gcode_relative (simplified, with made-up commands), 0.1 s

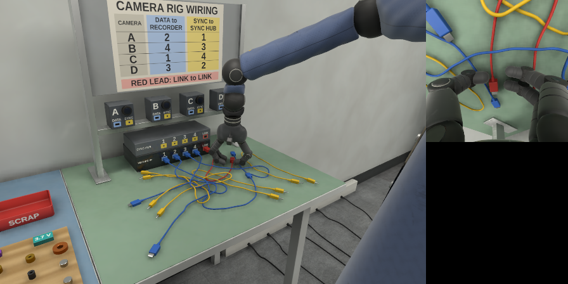R 857 -250 806, 13 -8 -99, 71 70 4, 28, tips 0 -26 159, 15 24 160, -15 25 160. Base. Camera 63 336 1296, 78 -50 -38, -53 -85 2

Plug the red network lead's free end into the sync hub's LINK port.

G91 G1 X0.7 Y-2.1 Z0.0 A0.0 B0.0 C1.5 S19.1
